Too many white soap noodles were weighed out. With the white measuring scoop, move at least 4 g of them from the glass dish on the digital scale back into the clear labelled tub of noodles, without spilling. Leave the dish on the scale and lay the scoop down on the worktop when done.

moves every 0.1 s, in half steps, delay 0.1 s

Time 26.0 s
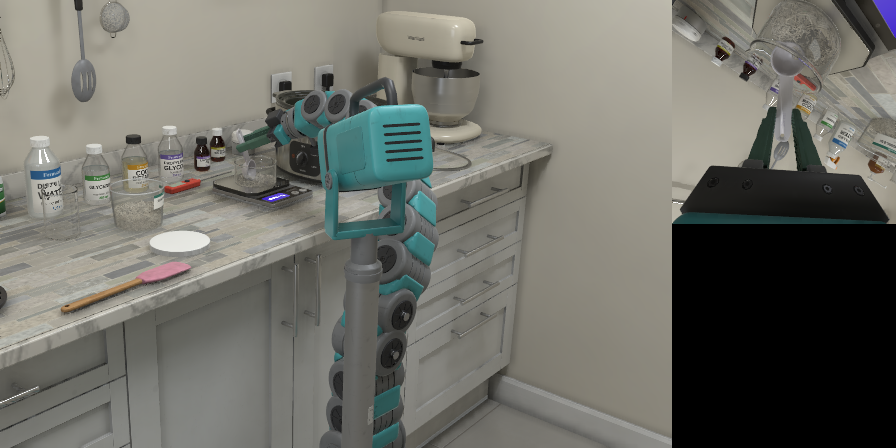C519 R448626742422542546472542414022e533615661

hold
hold
hold
hold
hold
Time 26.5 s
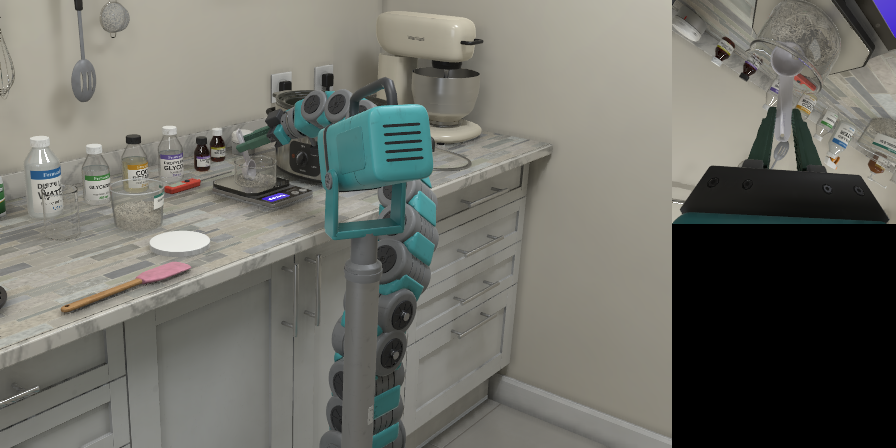C519 R448626742422542546472542414022e533615661

hold
hold
hold
hold
hold
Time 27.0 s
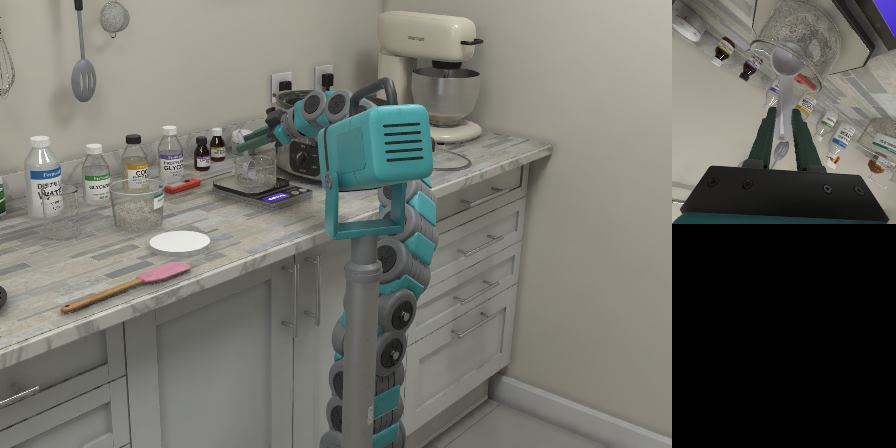C519 R448626742422542546472542414022e533615661

hold
hold
hold
hold
hold
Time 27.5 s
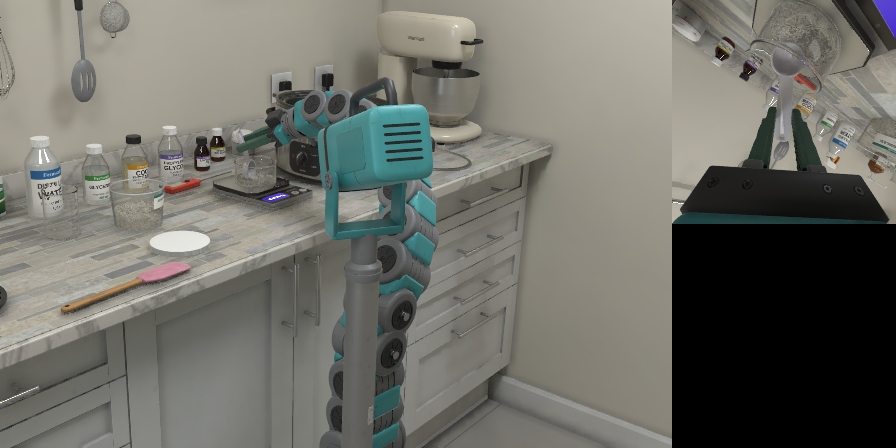C519 R448626742422542546472542414022e533615661

hold
hold
hold
hold
hold
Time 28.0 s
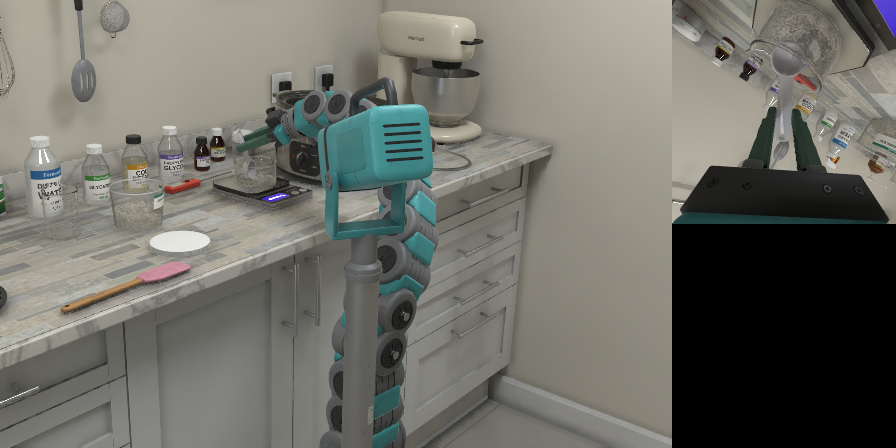C519 R448626742422542546472542414022e533615661

hold
hold
hold
hold
hold
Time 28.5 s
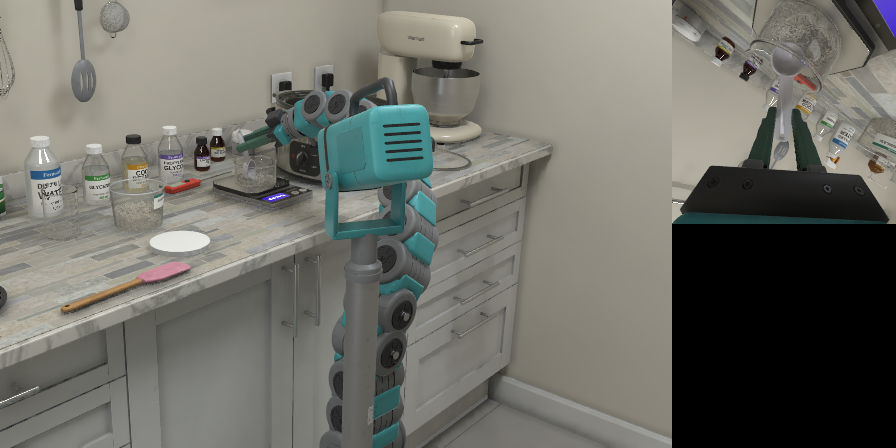C519 R448626742422542546472542414022e533615661

hold
hold
hold
hold
hold
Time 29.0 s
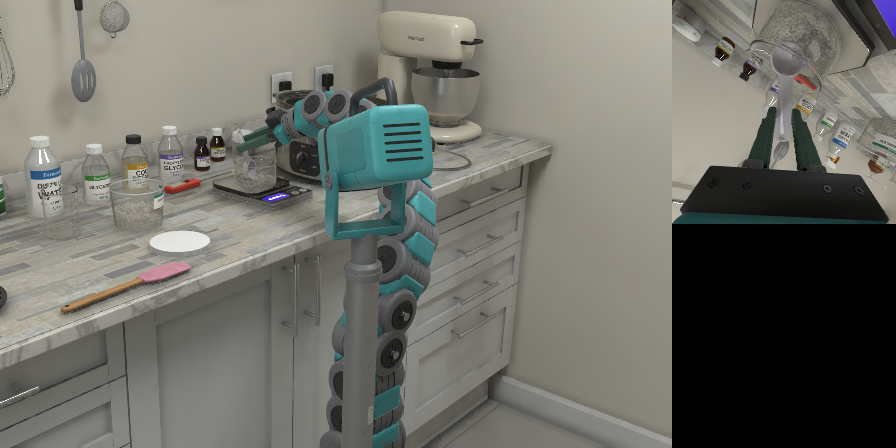C519 R448626742422542546472542414022e533615661

hold
hold
hold
hold
hold
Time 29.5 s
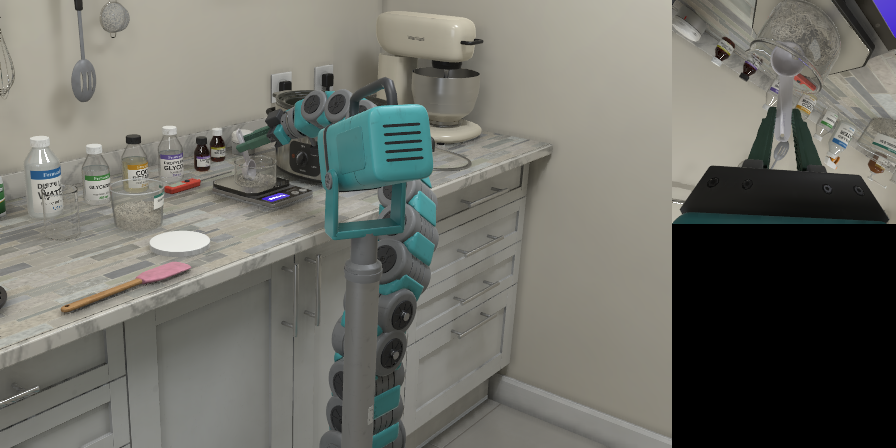C519 R448626742422542546472542414022e533615661

hold
hold
hold
hold
hold
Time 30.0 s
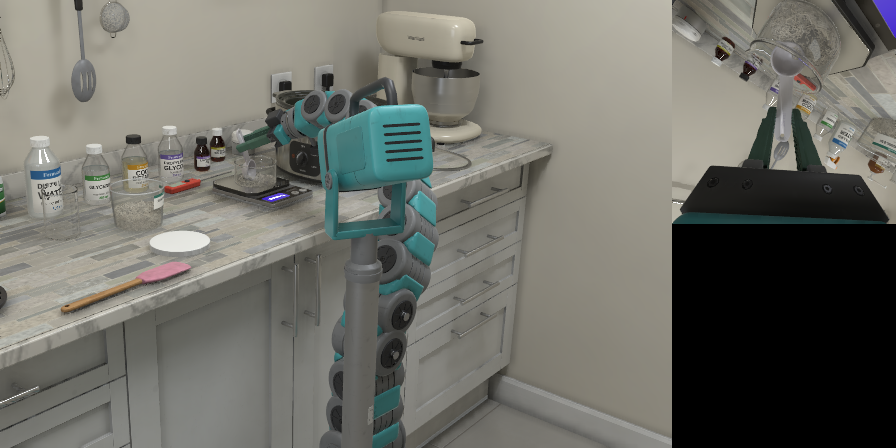C519 R448626742422542546472542414022e533615661

hold
hold
hold
hold
hold
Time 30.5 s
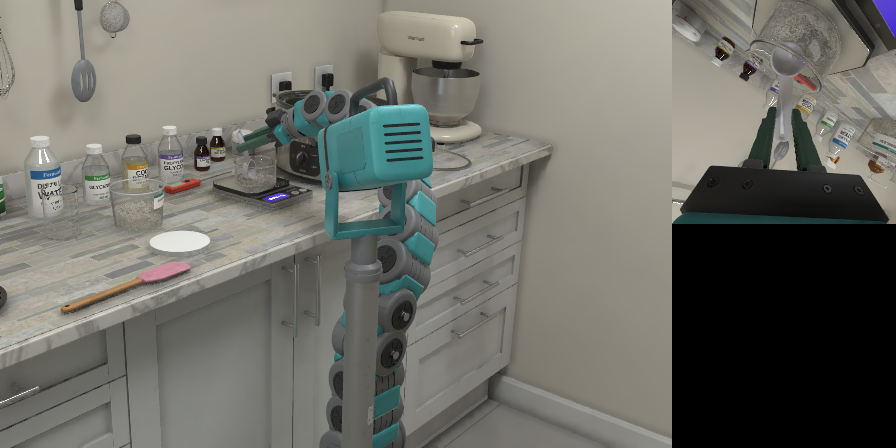C519 R448626742422542546472542414022e533615661

hold
hold
hold
hold
hold
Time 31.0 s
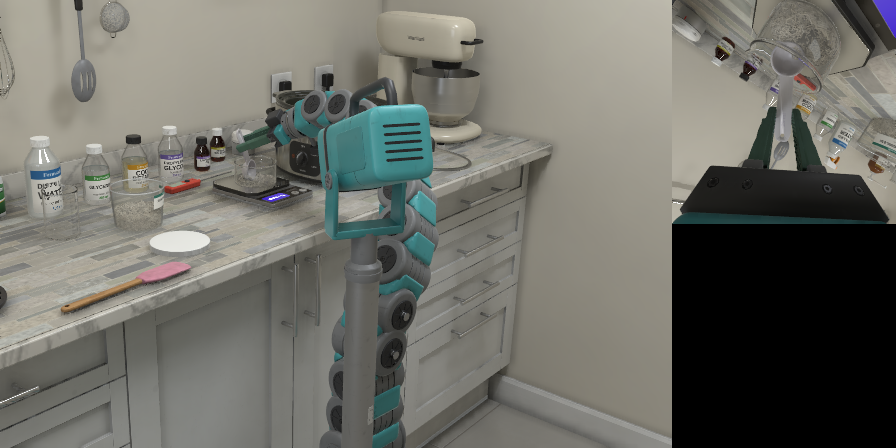C519 R448626742422542546472542414022e533615661

hold
hold
hold
hold
hold
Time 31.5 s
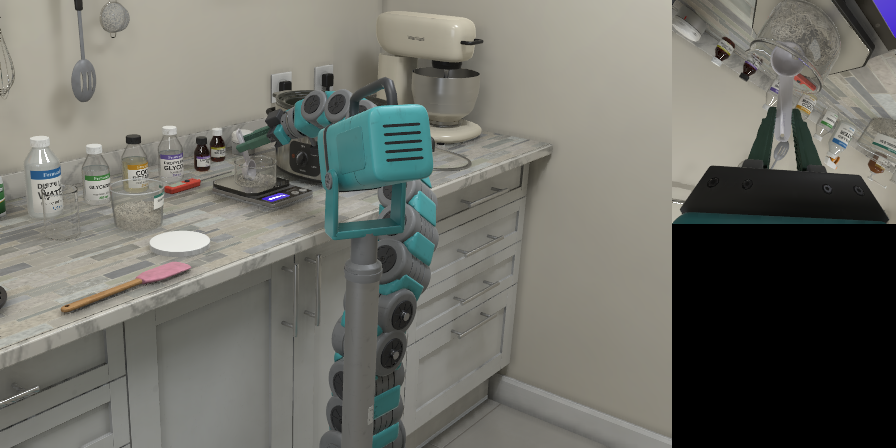C519 R448626742422542546472542414022e533615661

hold
hold
hold
hold
hold
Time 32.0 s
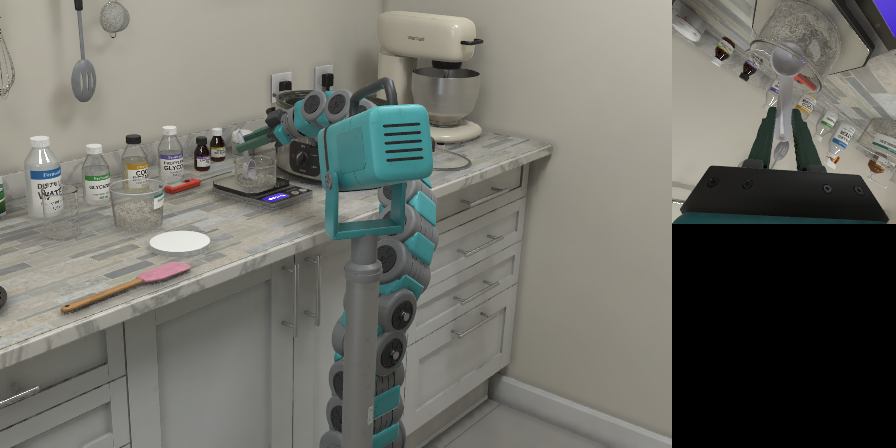C519 R448626742422542546472542414022e533615661

hold
hold
hold
hold
hold
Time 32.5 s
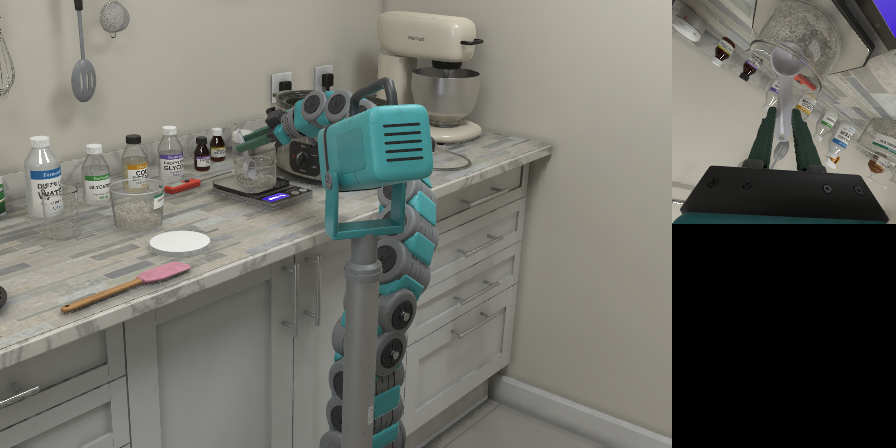C519 R448626742422542546472542414022e533615661

hold
hold
hold
hold
hold
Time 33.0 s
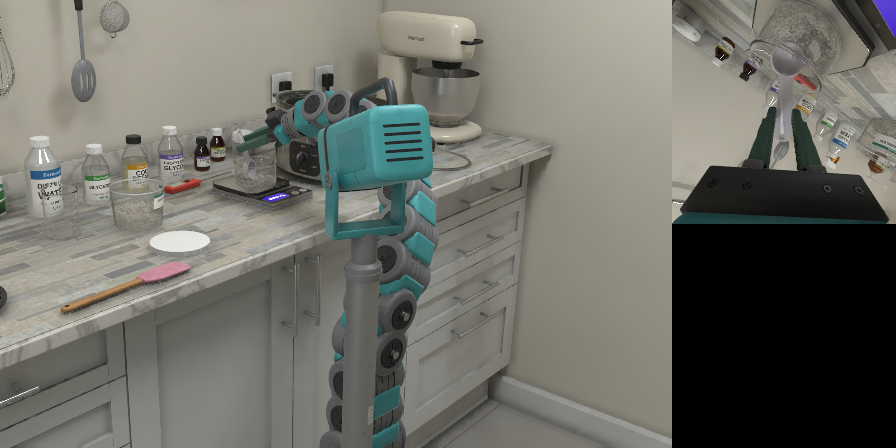C519 R448626742422542546472542414022e533615661

hold
hold
hold
hold
hold
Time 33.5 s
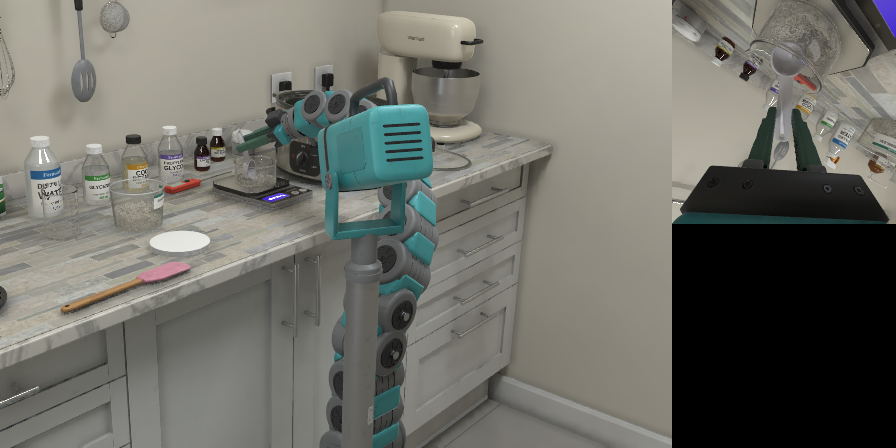C519 R448626742422542546472542414022e533615661

hold
hold
hold
hold
R501502503
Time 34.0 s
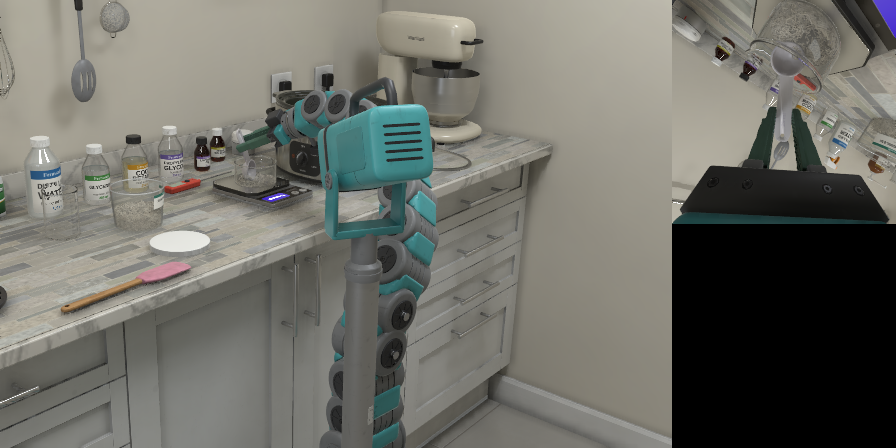C519 R448626742422542546472542414022e533615661

R505502504
R508502507
R508502507
R505502504
hold
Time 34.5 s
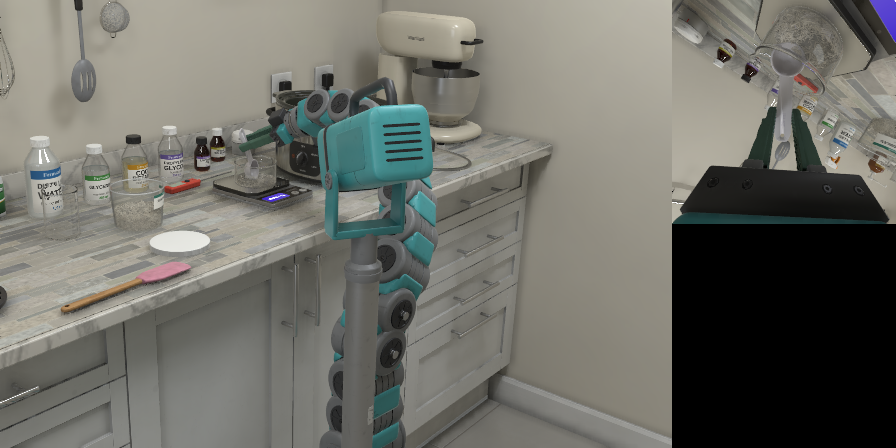C519 R449626744422542546472542414022e533615662

hold
hold
hold
hold
hold
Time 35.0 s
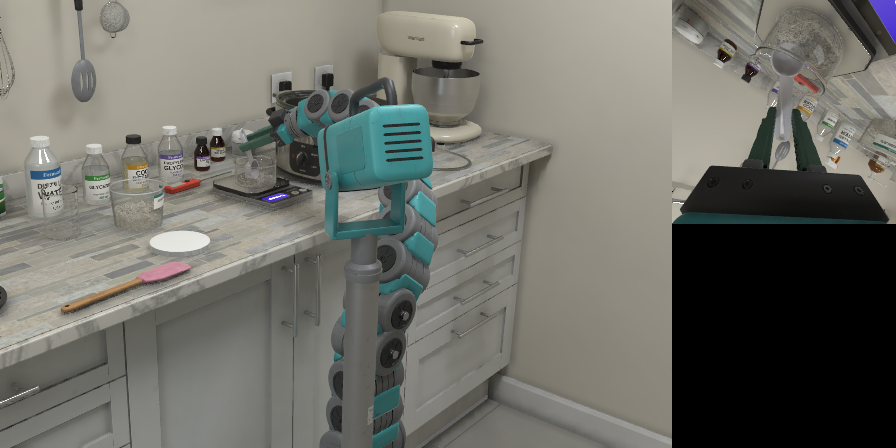C519 R449626744422542546472542414022e534615662

hold
hold
hold
hold
hold
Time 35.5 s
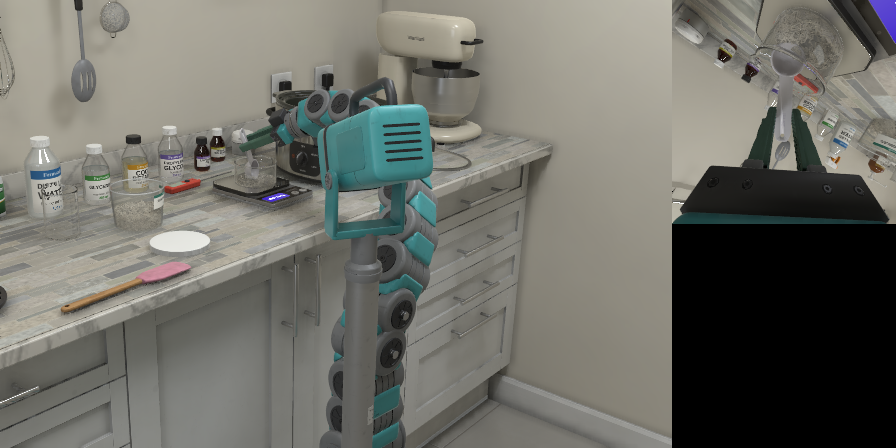C519 R449626744422542546472542414022e534615662

hold
hold
hold
hold
hold
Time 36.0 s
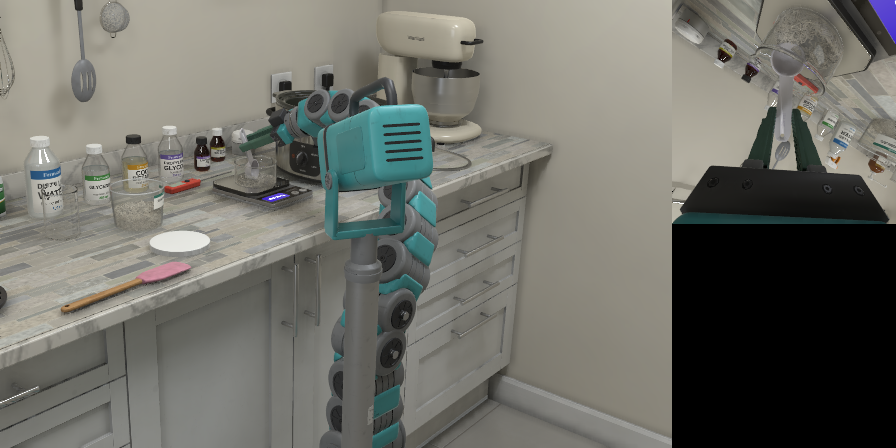C519 R449626744422542546472542414022e534615662

hold
hold
hold
hold
hold
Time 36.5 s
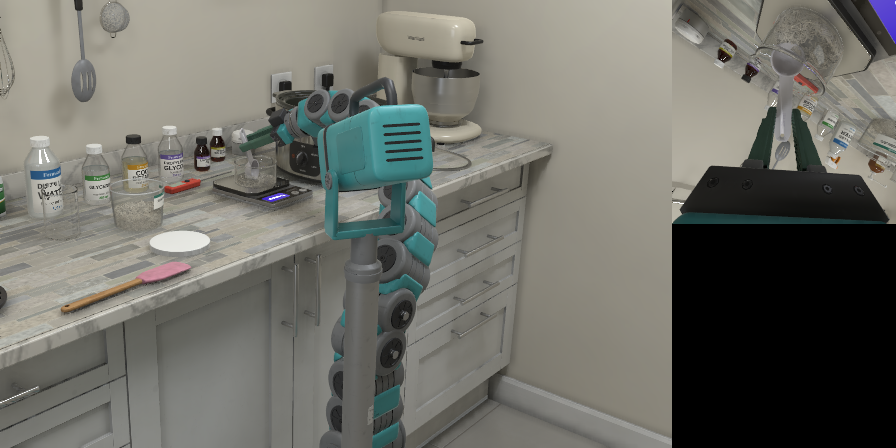C519 R449626744422542546472542414022e534615662

hold
hold
hold
hold
hold
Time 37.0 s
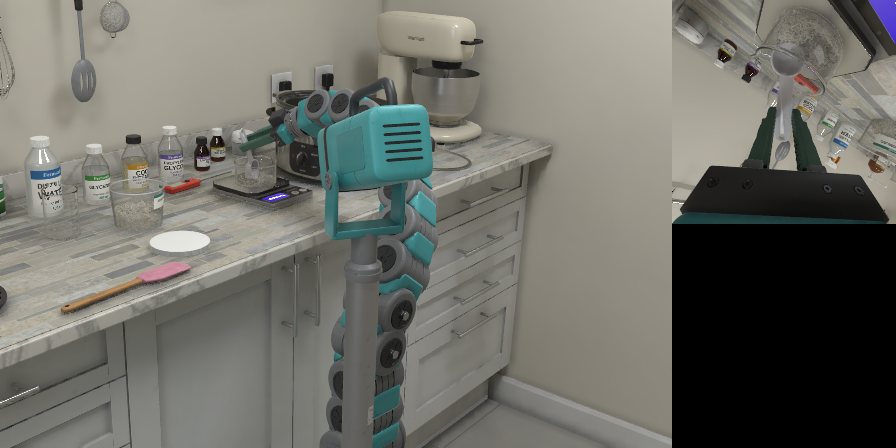C519 R449626744422542546472542414022e534615662

hold
hold
hold
hold
hold
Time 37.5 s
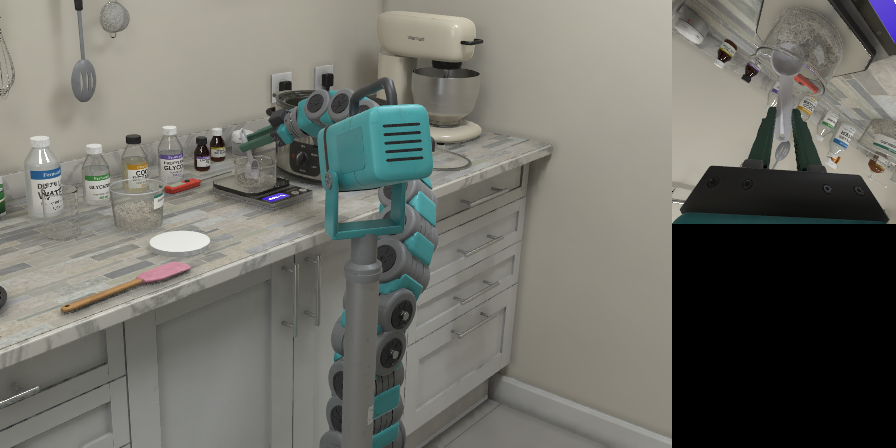C519 R449626744422542546472542414022e534615662

hold
hold
hold
hold
hold
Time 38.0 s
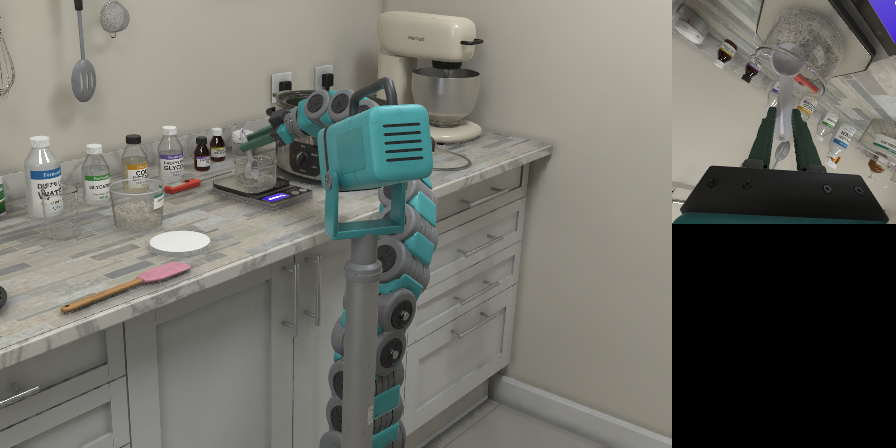C519 R449626744422542546472542414022e534615662

hold
hold
hold
hold
hold
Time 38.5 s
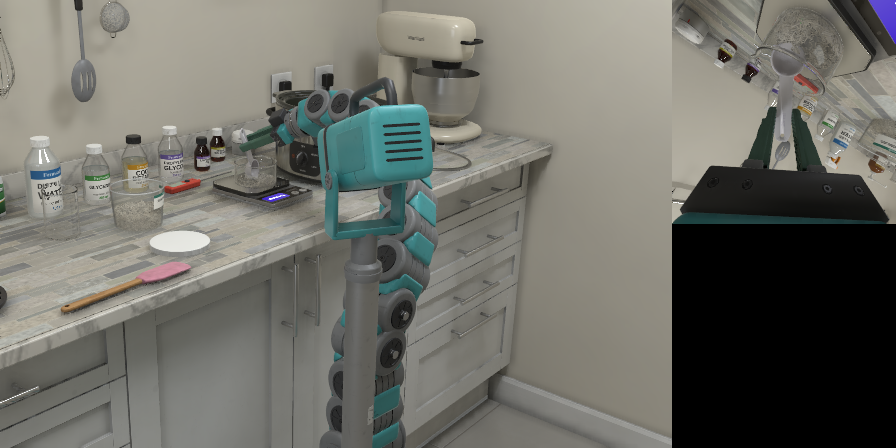C519 R449626744422542546472542414022e533615662

hold
hold
hold
hold
hold
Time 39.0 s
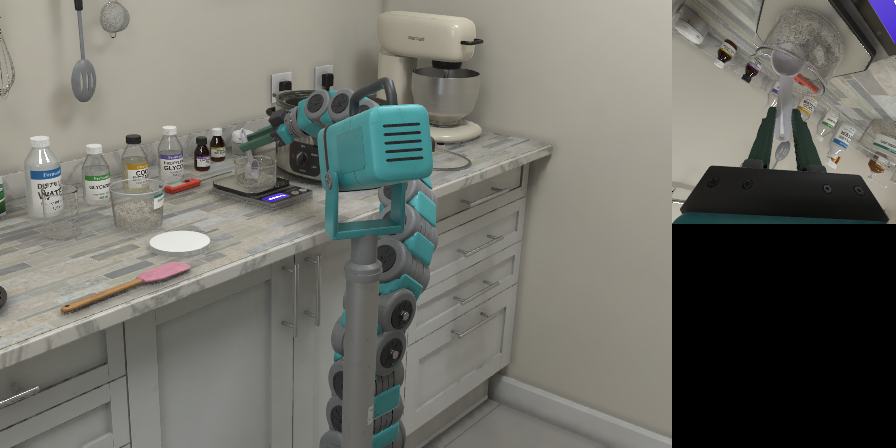C519 R449626744422542546472542414022e533615662

hold
hold
hold
hold
hold
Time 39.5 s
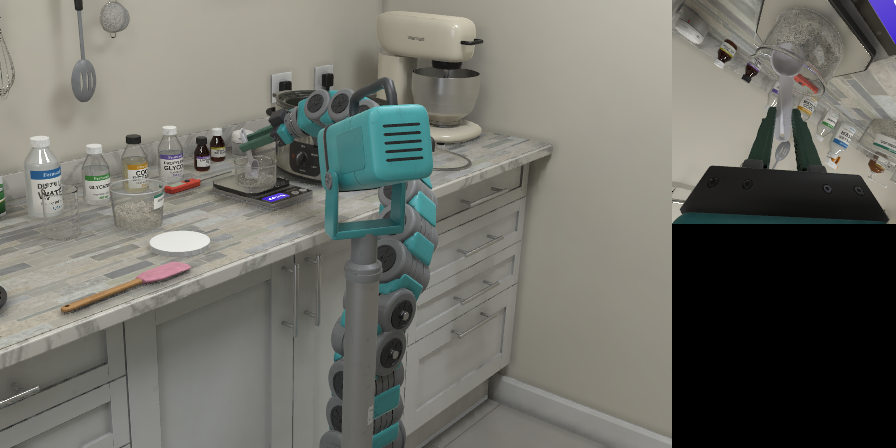C519 R449626744422542546472542414022e533615662

hold
hold
hold
hold
hold
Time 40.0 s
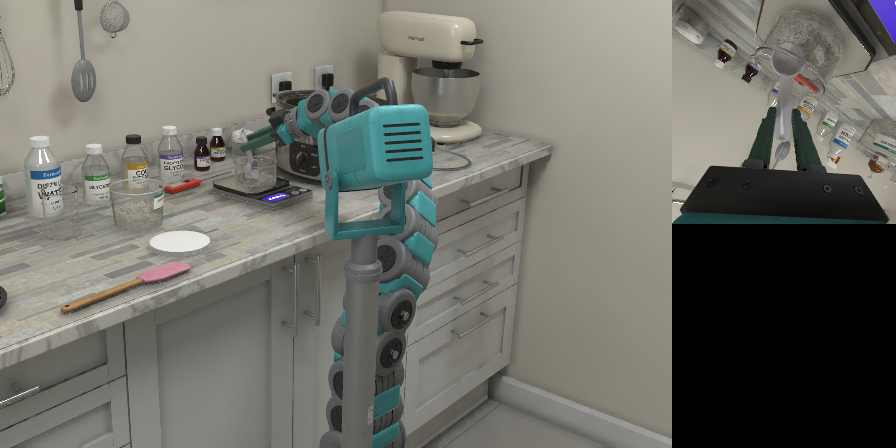C519 R449626744422542546472542414022e533615662

hold
hold
hold
hold
hold
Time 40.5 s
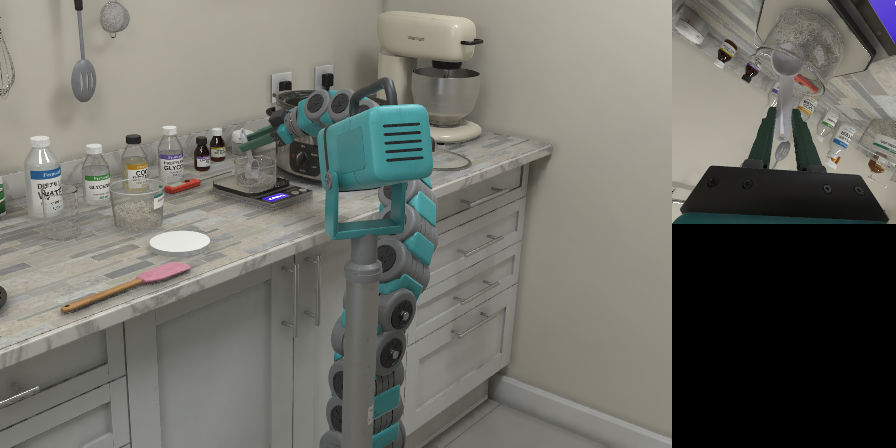C519 R449626744422542546472542414022e533615662

hold
hold
hold
hold
hold
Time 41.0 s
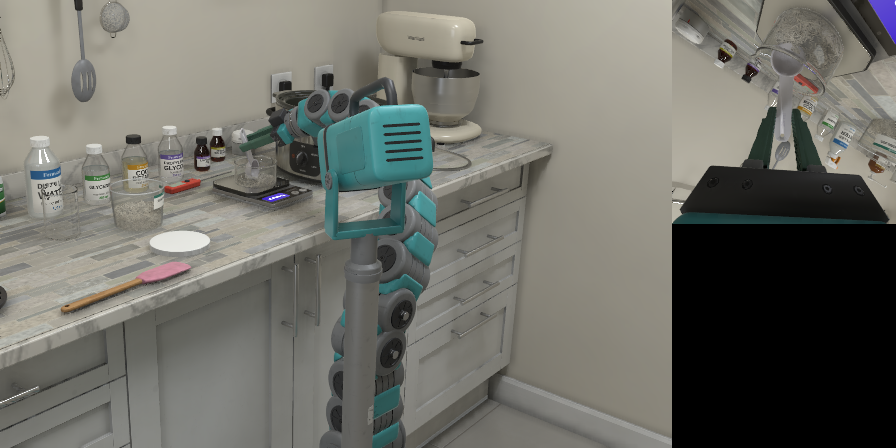C519 R449626744422542546472542414022e533615662

hold
hold
hold
hold
hold
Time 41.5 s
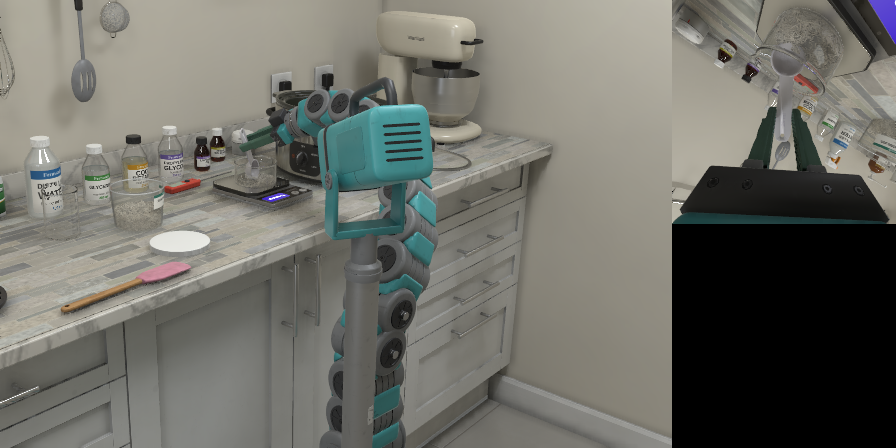C519 R449626744422542546472542414022e533615662

hold
hold
hold
hold
hold
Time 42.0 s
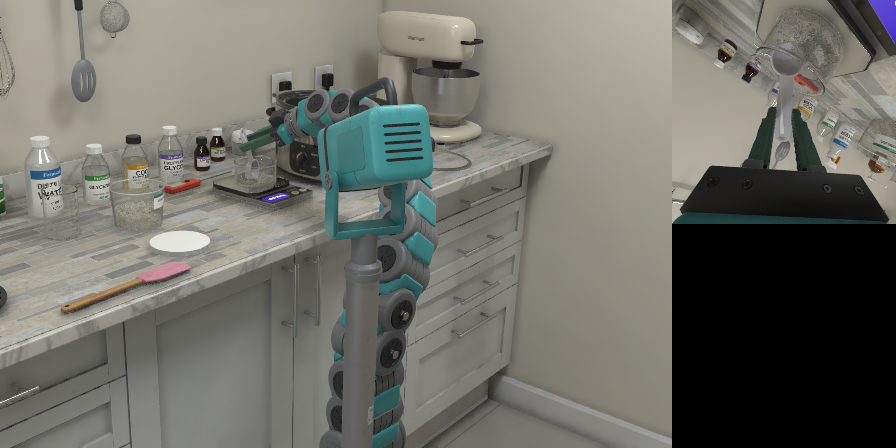C519 R449626744422543546472542414022e533615662

hold
hold
hold
hold
hold
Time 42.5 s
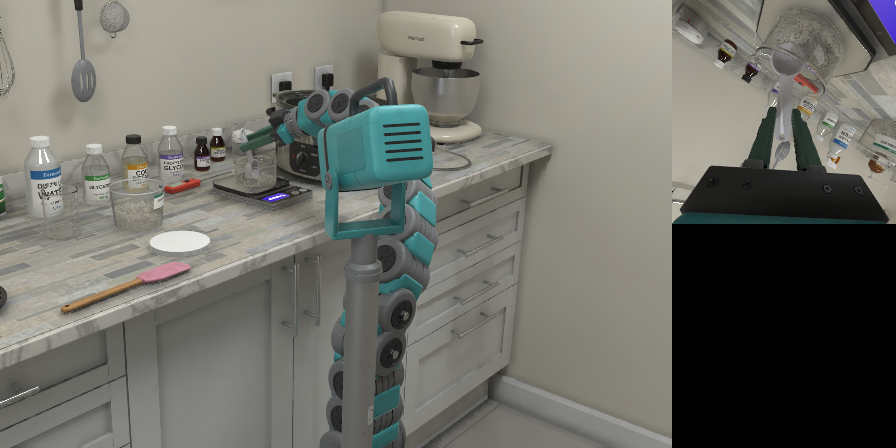C519 R449626744422543546472542414022e533615662

hold
hold
hold
hold
hold
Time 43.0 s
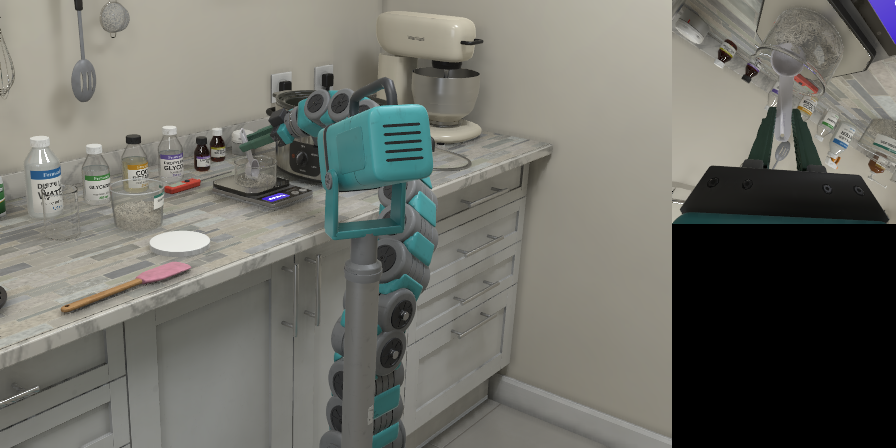C519 R449626744422543546472542414022e533615662

hold
hold
hold
hold
hold
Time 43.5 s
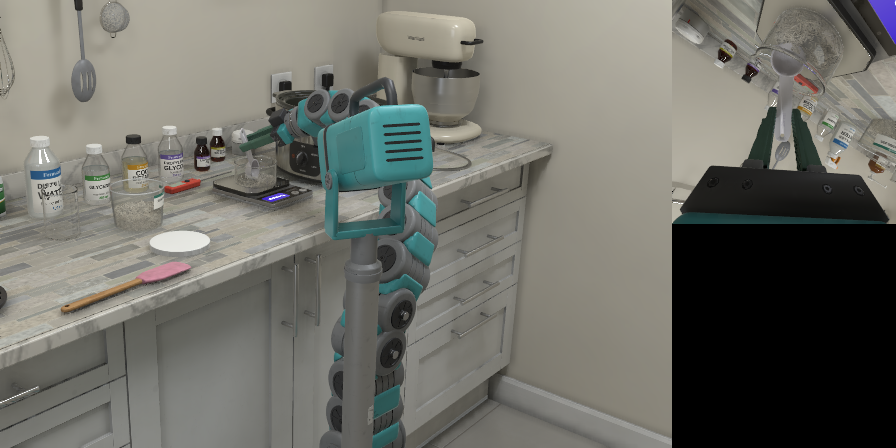C519 R449626744422543546472542414022e533615662

hold
hold
hold
hold
hold
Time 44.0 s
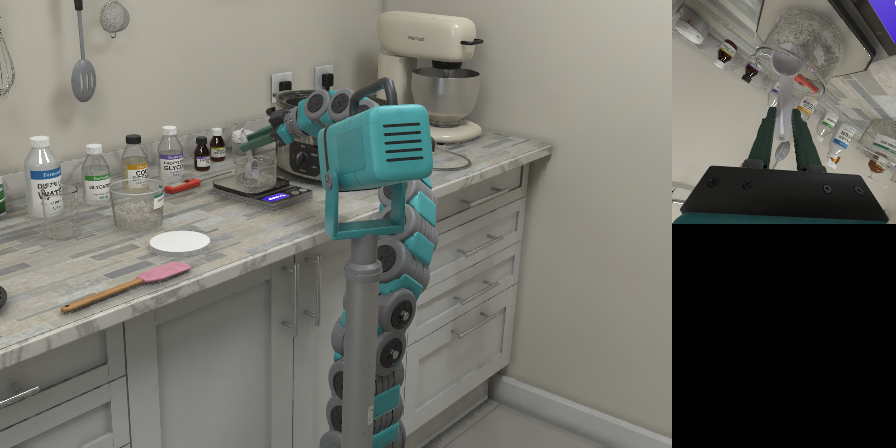C519 R449626744422543546472542414022e533615662

R508500507493508502500
R517498514486516504500
R518498510487524502500
R516500503492530499500
R513500494494532498500
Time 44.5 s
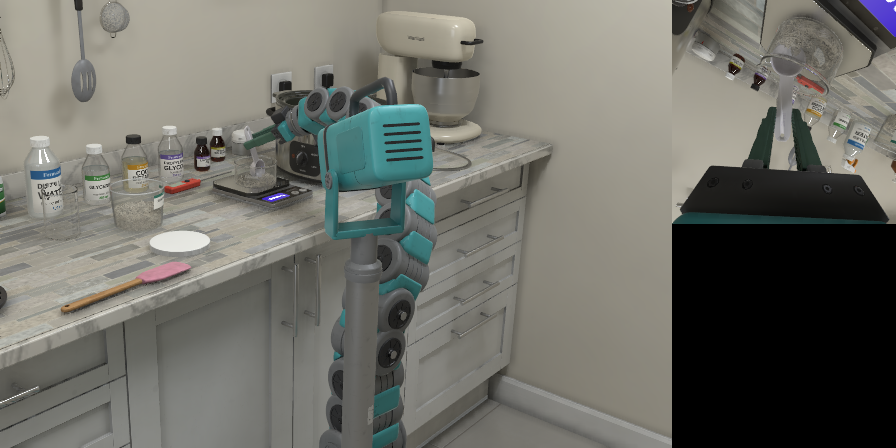C519 R452626746428544553459535416022e532613659

R512500489495532496500
R508500488497530497500
R505500485499528497500
R503500484497526497500
R499500483497524497500
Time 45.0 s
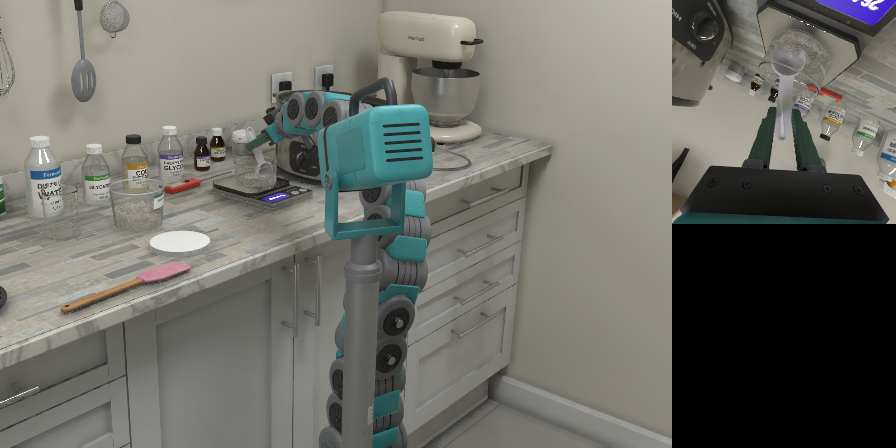C519 R455626743447547570437534430022e523607643

R496500480498522499500
R496500480498520499500
R495502488496516494500
R492504498495510490500
R486506504491502482500
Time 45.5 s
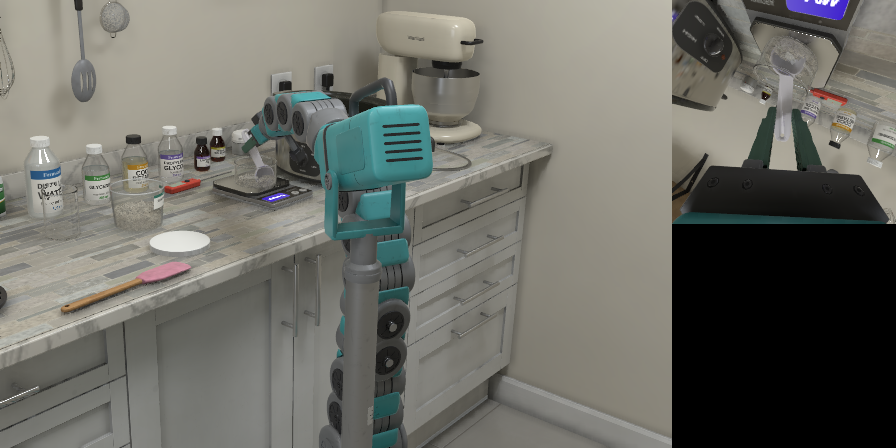C519 R453626738462551577427535442022e509604632

R483510507488496473500
R479512512485494468500
R482512511483492467500
R481516513483492469500
R484514512485492470500
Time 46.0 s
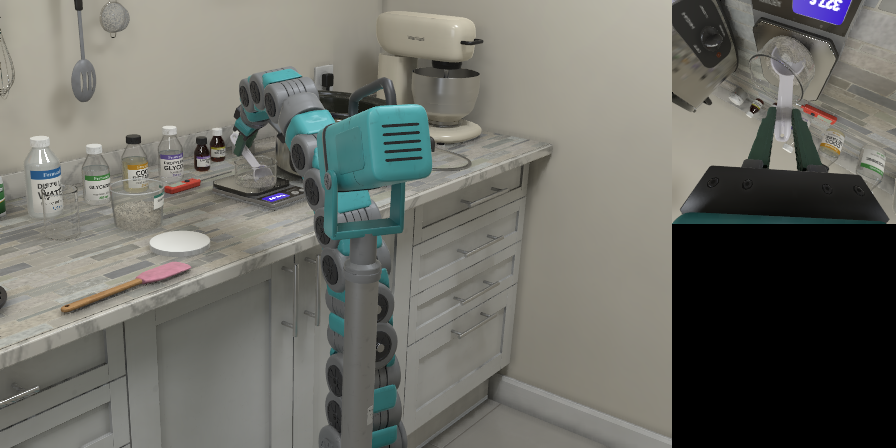C519 R448629740476569568440544433022e496603643

R487512508488492473500
R490510505492492479500
R493502502497492482500
R496496501499490485500
R496492492501484484500
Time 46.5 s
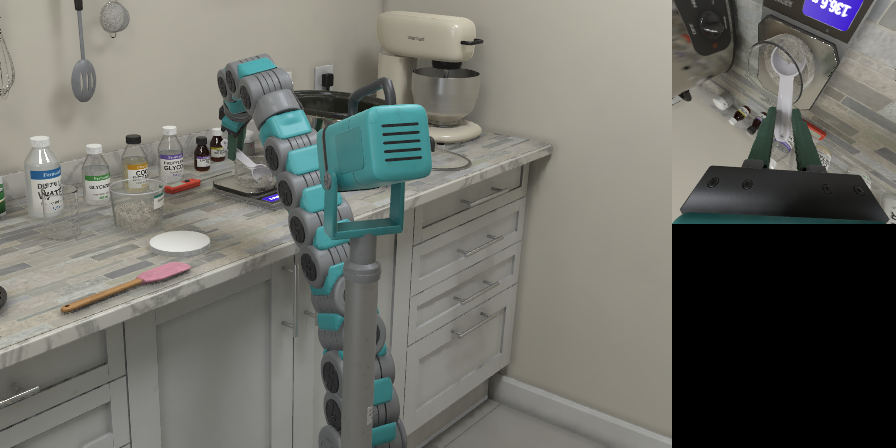C519 R445631742488579560456550425022e483607657

R493494489504476482500
R492494487504472480500
R494496486504472480500
R496500486504472480500
R499500485503472478500
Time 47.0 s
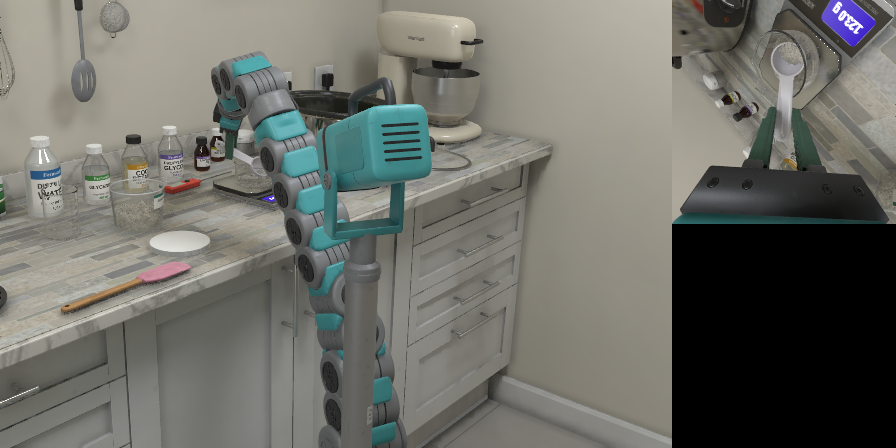C519 R442630738488579560485558420022e480608656

R500502487503472478500
R500504487504472480500
R502504486504472480500
R505500485504470480500
R504500487504470480500
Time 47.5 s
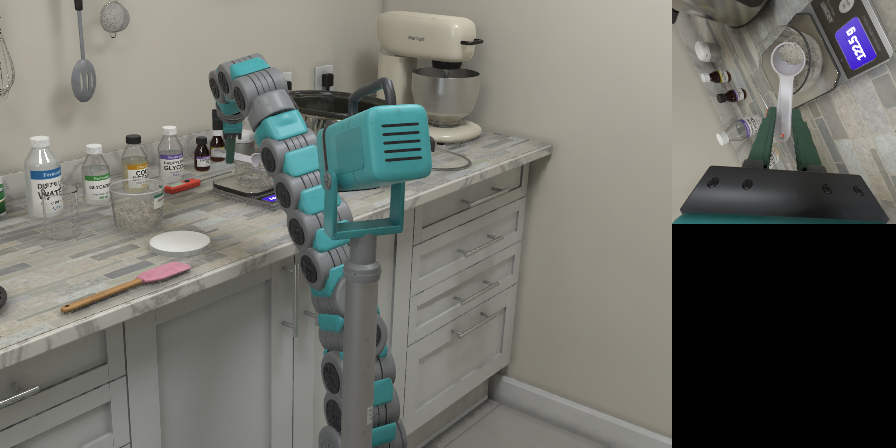C519 R442631735488580559519561423022e481606652

R506504489504470480500
R507506490502472480500
R511502487502472482500
R511500487504470482500
R514498488506470481500
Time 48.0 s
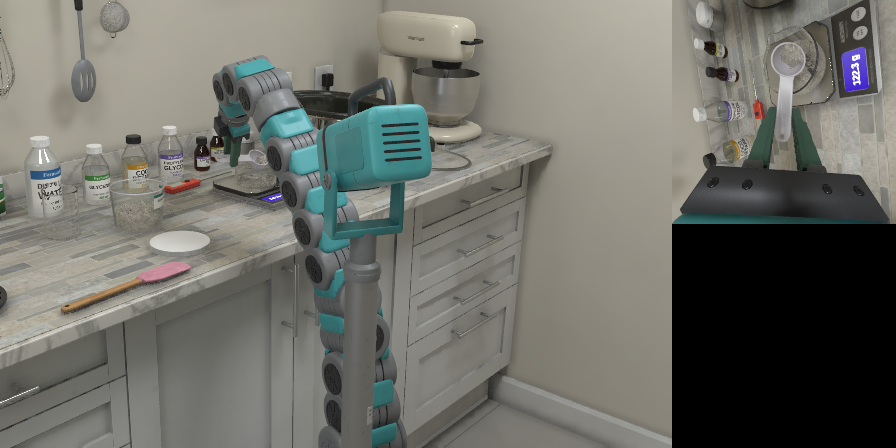C519 R443633732486580558551556435022e484605648

R514500488504470480500
R514500490504470482500
R517500493504470482500
R520500492504470482500
R520498492505470485500
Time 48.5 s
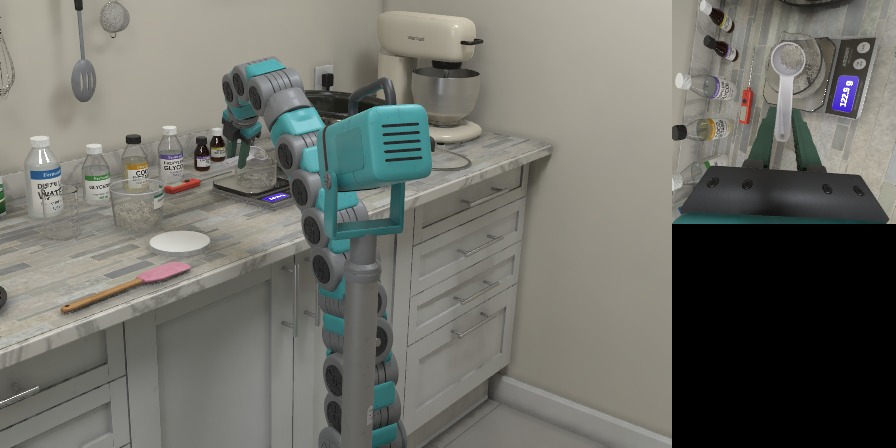C519 R447633729483581557577547456022e489603645

R521498492505470485500
R523498493504468482500
R520498496503470484500
R513500498503482490500
hold
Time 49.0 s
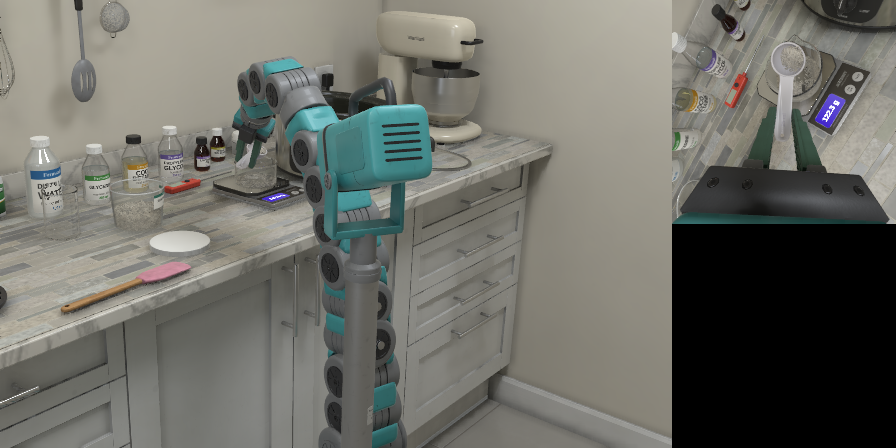C519 R452633727479581555592536482022e496602643

hold
hold
R502498501
hold
R504496499503496499500
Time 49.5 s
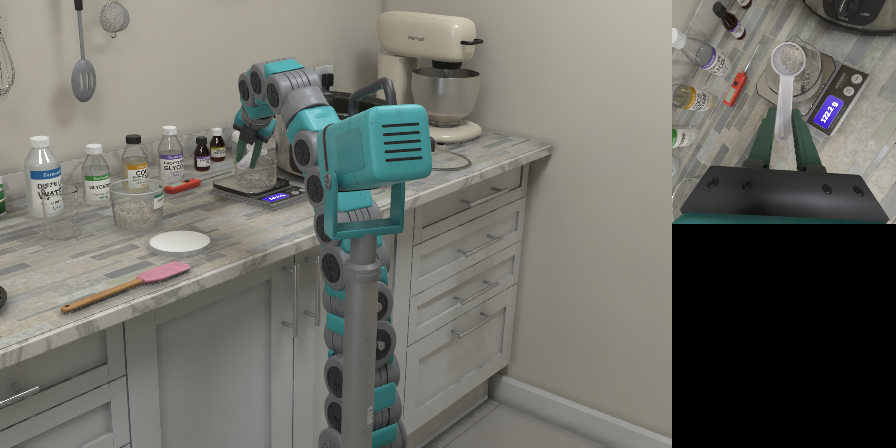C519 R452633727479581555592535483022e497602643

R508488494505486491500
R508482488508478488500
R500486481507478490500
R489494469507478492500
R472496455506476494500
